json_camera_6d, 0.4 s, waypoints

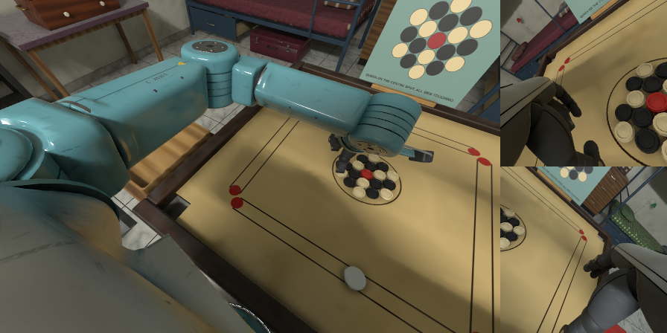R 398 120 251, 0 59 81, 67 -60 44, 96, tips 15 -12 123, 21 106 124, 4 106 125. L 208 -23 497, -1 59 81, -12 80 -59, 25, tips 16 -19 107, 16 -75 107, 6 -43 74. Camera 1144, 0 -59 -81
{"right": {"position": [0.398, 0.120, 0.251], "rotation": [-0.740, -0.543, 0.397, 0.672, -0.598, 0.436], "gripper": 0.096, "thumb": [0.015, -0.012, 0.123], "index": [0.021, 0.106, 0.124], "middle": [0.004, 0.106, 0.125]}, "left": {"position": [0.208, -0.023, 0.497], "rotation": [0.992, 0.104, -0.068, -0.124, 0.801, -0.585], "gripper": 0.025, "thumb": [0.016, -0.019, 0.107], "index": [0.016, -0.075, 0.107], "middle": [0.006, -0.043, 0.074]}}

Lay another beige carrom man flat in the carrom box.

{"right": {"position": [0.398, 0.120, 0.251], "rotation": [-0.741, -0.543, 0.396, 0.672, -0.598, 0.436], "gripper": 0.096, "thumb": [0.015, -0.012, 0.123], "index": [0.021, 0.106, 0.124], "middle": [0.004, 0.106, 0.125]}, "left": {"position": [0.230, 0.006, 0.521], "rotation": [0.992, 0.103, -0.076, -0.128, 0.799, -0.587], "gripper": 0.025, "thumb": [0.016, -0.019, 0.107], "index": [0.016, -0.075, 0.107], "middle": [0.006, -0.043, 0.074]}}
